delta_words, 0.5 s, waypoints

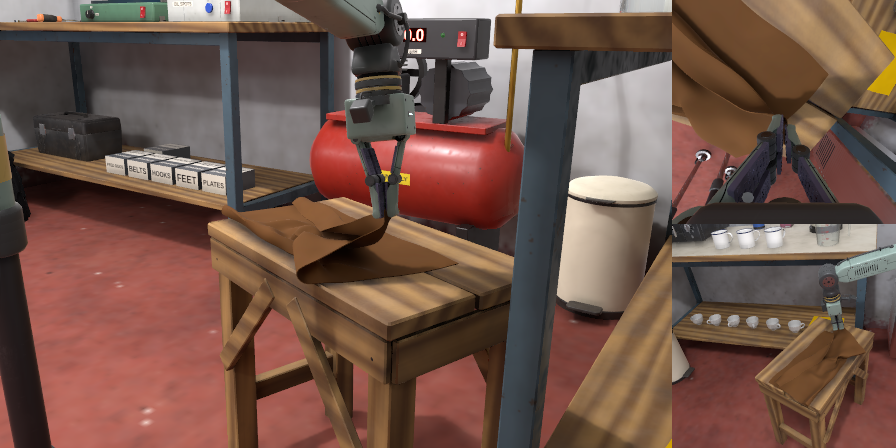R 71 236 852, 8 98 -20, 91 -15 -37, 2. Camera 808, 0 30 96, 100 0 0

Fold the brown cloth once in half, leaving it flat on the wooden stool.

R right 61 down 31 away 11 tipaway 7 cw 10 tipright 3 open 3
